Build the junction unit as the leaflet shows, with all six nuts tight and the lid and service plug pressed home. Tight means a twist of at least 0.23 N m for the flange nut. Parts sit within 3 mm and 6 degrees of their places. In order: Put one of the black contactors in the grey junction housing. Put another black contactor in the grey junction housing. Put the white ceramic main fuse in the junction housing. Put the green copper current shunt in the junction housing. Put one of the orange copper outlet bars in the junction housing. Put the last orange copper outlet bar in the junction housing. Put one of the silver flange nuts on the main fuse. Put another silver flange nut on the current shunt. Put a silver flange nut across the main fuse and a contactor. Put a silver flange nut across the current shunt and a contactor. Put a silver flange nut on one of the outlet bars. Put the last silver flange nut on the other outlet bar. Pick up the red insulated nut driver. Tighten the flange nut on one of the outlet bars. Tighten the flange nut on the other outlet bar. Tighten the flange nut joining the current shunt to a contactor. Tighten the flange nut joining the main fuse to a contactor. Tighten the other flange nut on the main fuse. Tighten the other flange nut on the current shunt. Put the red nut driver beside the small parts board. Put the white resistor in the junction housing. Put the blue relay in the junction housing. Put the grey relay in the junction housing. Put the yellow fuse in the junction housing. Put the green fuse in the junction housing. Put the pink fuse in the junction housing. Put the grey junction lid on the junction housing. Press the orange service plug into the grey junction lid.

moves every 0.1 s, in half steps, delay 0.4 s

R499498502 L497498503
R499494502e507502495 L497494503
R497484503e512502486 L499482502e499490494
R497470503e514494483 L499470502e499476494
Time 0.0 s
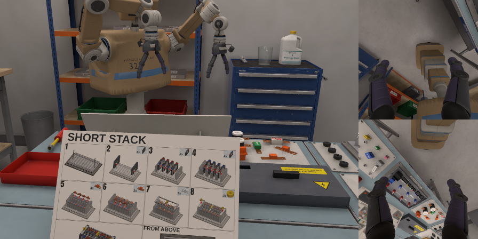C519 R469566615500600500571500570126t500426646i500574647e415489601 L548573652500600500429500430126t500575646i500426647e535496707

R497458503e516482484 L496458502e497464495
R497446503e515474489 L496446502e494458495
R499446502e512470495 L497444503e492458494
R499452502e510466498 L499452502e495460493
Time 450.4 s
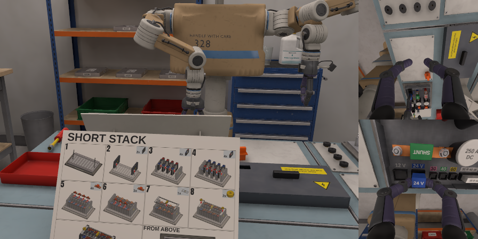C519 R513618573498600500401498510023t500481645i500520646e470520567 L614576538500600500486500401024t500520646i500480646e655489567

R497508503
R497508503
R496510502t500528486
R496512502
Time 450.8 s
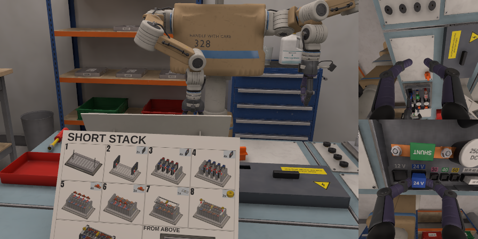C519 R513620573498600500401498510023t500481645i500520646e470522567 L614576538500600500486500401024t500520646i500480646e655489567

R497512503
R497512503
R496510502
R496508502
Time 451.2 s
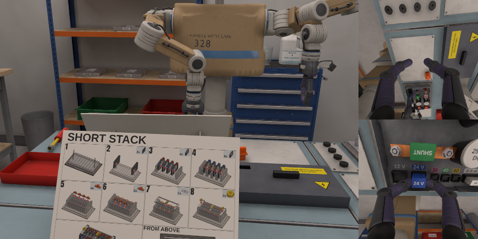C519 R513621573498600500401498510023t500481645i500520645e470523568 L614576538500600500486500401024t500520646i500480646e655489567

hold
hold
R496502502
R496498502
R497494503
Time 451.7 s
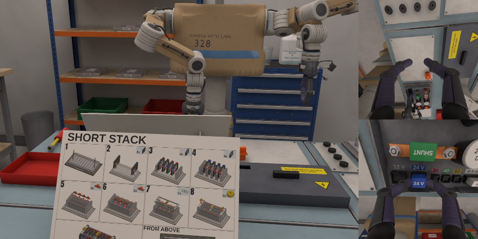C519 R513622573498600500401498510023t500481645i500520645e470523568 L614576538500600500486500401024t500520646i500480646e655489567

hold
R497494503
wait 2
R499496502t500515494i500476490
R499498502t500500499i500499500
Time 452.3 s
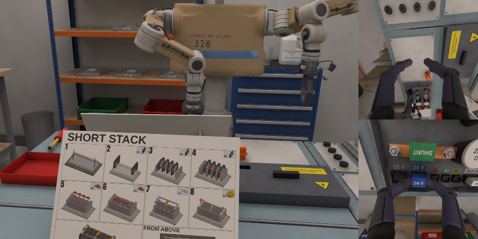C519 R513622573498600500401498510023t500481645i500520646e470523568 L614576538500600500486500401024t500520646i500480646e655489567

Rt500498500i500502500
Rt500498500i500502500
Rt500499500
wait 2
R497478503t500501500i500499500
R493454502500502500500
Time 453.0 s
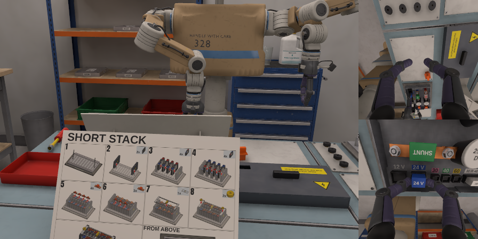C519 R513622573498600500401498510029t500478645i500523646e470523568 L614576538500600500486500401024t500520646i500480646e655489567

R475438502500514500500
R451434503500528500500t500499500
R421456502500542500500t500498501i500501501
R399484499500554500500
R389496499500562500500t500498501i500501500
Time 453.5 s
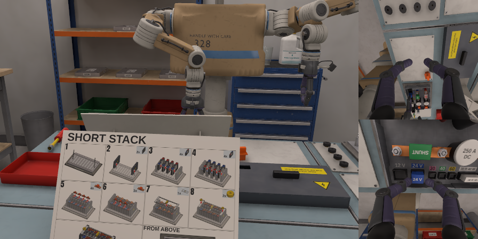C519 R511614573498600500401498514028t500478645i500523646e467517567 L614576538500600500486500401024t500520646i500480646e655489567

R389498499500562500500
R391498500500562500500e397494552
R391498500500562500500e403492560
R391498500500560500500e410494568
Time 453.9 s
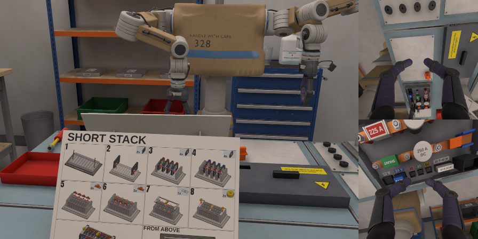C519 R491608572498600500413499550031t500476646i500523647e446513572 L613576538500600500486500401024t500520646i500480646e655489567

R391500500500560500500e419498573
R389498499498562499500e427492575
R392498498499560502500e440496578
R395500498499560502500e451502568
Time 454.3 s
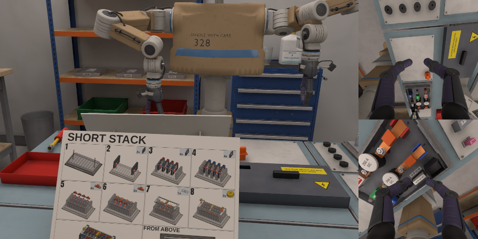C519 R467608572499600501445499583031t500476646i500523646e424512585 L613576538500600500486500401024t500520646i500480646e655489567

R402506499500556500500e464504561
R428522499500540500500e481514536
R453538500499526502500e493518515
R480538502499512502500e501516498
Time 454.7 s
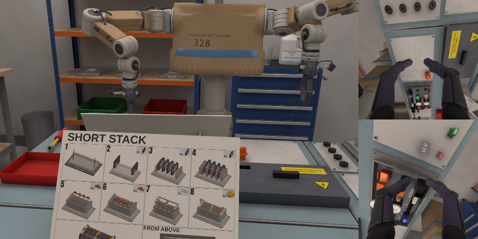C519 R443608572500600500488500599031t500476646i500523646e410511603 L613576538500600500486500401024t500520646i500480646e655489567

R496526502499504502500
R502514501
R502508501
R502504501
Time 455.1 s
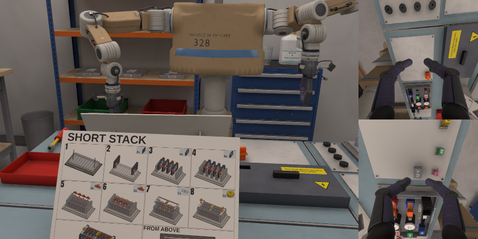C519 R432616572501600501510499599031t500476646i500524646e407514608 L613576538500600500486500401024t500520646i500480646e655489567

hold
hold
hold
R500498503
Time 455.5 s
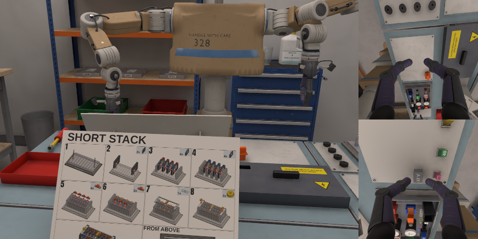C519 R432618571500600500511500599031t500476646i500524646e408516607 L613576538500600500486500401024t500520646i500480646e655489567

R500500503
R500510503
R503522503
R503526503
R502524501
R500512503
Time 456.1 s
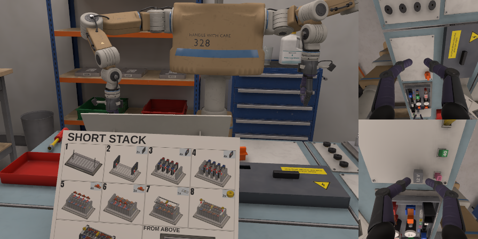C519 R432620571500600500511500599031t500476646i500524646e408516607 L613576538500600500486500401024t500520646i500480646e655489567

hold
hold
hold
hold
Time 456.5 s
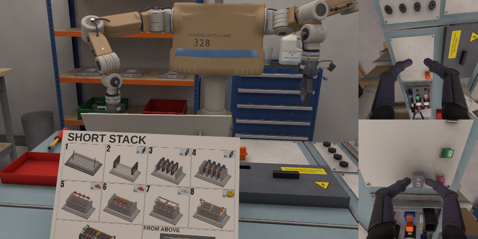C519 R432625571500600501511499599031t500476646i500524646e409519605 L613576538500600500486500401024t500520646i500480646e655489567

hold
R503496500
hold
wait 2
R502498501t500505500i500496500
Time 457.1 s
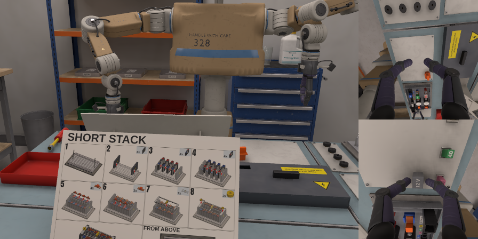C519 R432625571500600500511500599031t500476646i500524646e409519605 L613576538500600500486500401024t500520646i500480646e655489567

hold
Rt500505500i500496500
R500498503t500505500i500496500
Rt500505500i500496500
R500494503t500501500i500499500
R500476503t500511495i500483493
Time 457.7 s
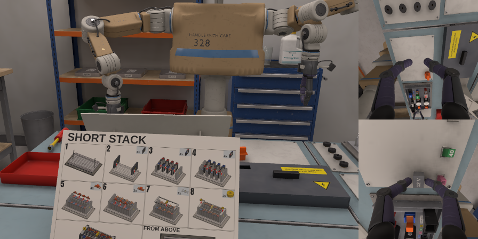C519 R432625571500600500511500599024t500480646i500521646e409519605 L613576538500600500486500401024t500520646i500480646e655489567

R504452501t500522489i500467483
R514426502t500530483i500458474
R531414503
R570436504t500529484i500458474
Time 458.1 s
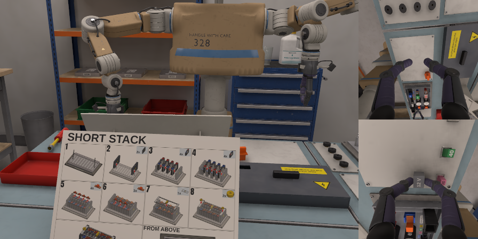C519 R432624571500600500510500599022t500482647i500520647e408518606 L613576538500600500486500401024t500520646i500480646e655489567

R610468503e542484428
R628488503503500500500
R631494505
R631498505503500500500
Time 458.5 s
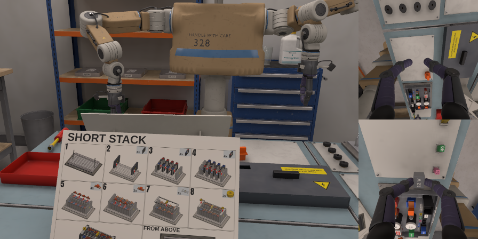C519 R437609571500600499511501599017t500484645i500518646e408512605 L613576538500600500486500401024t500520646i500480646e655489567

R631498505
R631498505
R631496505501500498500e618496434
R628496505e626486446
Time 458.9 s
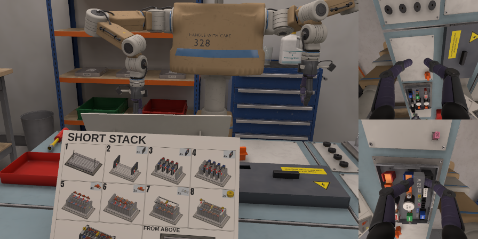C519 R464607571500600500510500599017t500484645i500518646e424512586 L613576538500600500486500401024t500520646i500480646e655489567

R627498504e623494462
R627500504e625506474
R617504504501498498500
R590522505
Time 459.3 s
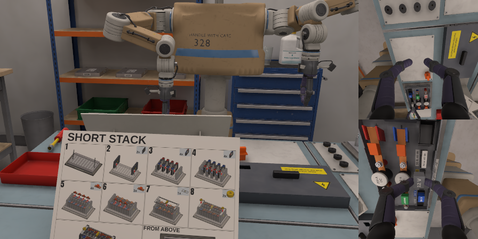C519 R493607571500600501510499599017t500484645i500518646e450513570 L613576538500600500486500401024t500520646i500480646e655489567

R559538505
R526546503
R506538502
R496520502
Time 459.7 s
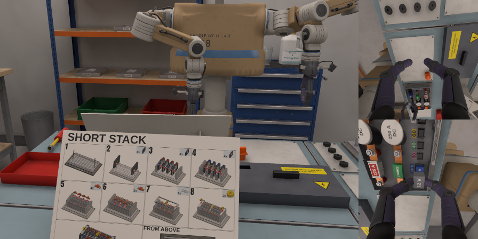C519 R519608572500600503510497599017t500484645i500518646e474515567 L614576538500600500486500401024t500520646i500480646e655489567

R497506503
hold
hold
hold
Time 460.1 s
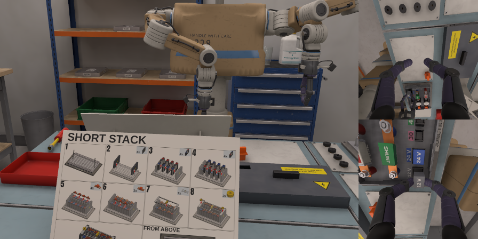C519 R525617572500600503510497599017t500484645i500518646e478522568 L613576538500600500486500401024t500520646i500480646e655489567

hold
R496498502
hold
hold
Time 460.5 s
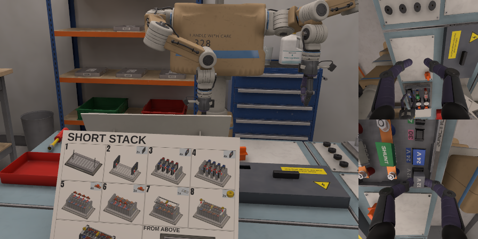C519 R525618572500600503510497599017t500484645i500518646e478522568 L614576538500600500486500401024t500520646i500480646e655489567

R497496503
hold
hold
hold
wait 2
